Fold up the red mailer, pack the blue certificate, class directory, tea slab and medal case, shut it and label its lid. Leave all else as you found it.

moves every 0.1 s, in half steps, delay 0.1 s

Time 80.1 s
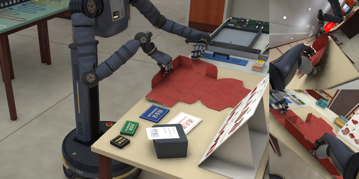C528 R543691664512598515596493474000t517540624i521554626m504549622r488544620l472550609e450684630 L591697717482570431534570563051t515486624i521421625m504421625r488420622l472418609e543664798

R504524502485498510500 L510488498496502503500t500499500
R502524501485500512500 L508488497495502504500
R502522501487500511500 L506482497494504503500
R502514501492500507500 L500470491490502506500
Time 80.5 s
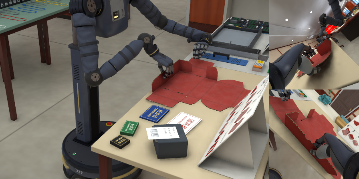C528 R544697664502600502597498474000t517540624i521553626m505549623r488544620l472550609e456684632 L593693716478566428534574558051t515486624i521421625m504421625r488420622l472418609e546664795

L493456483486500509500
L488452476487500507500
L485454472490500506500t500498500
L482456470490500506500
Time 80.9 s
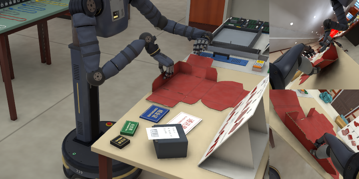C528 R544697664501600500597499474000t517540624i521553626m505549623r488544620l472550609e457684632 L591685713475560424531579552051t515487624i521421625m504421625r488420622l472418609e545665795

L481458467490500506500t500497500e496504500
L481464463490500506500e497506496
L479468459490500506500
Rt493529485m500494497r501497498 L476474456491500504500
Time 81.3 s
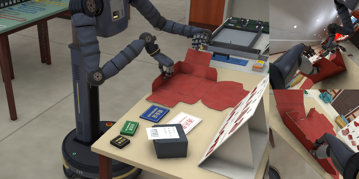C528 R544697664501600500597499474000t517540624i521553626m505549623r488544620l472550609e457684632 L587676706473553420527584547051t515486624i521421625m504421625r488420622l472418609e544666795

L474480455494500503500
L473486452494500503500
L474490450494500503500
L474502450e494514481
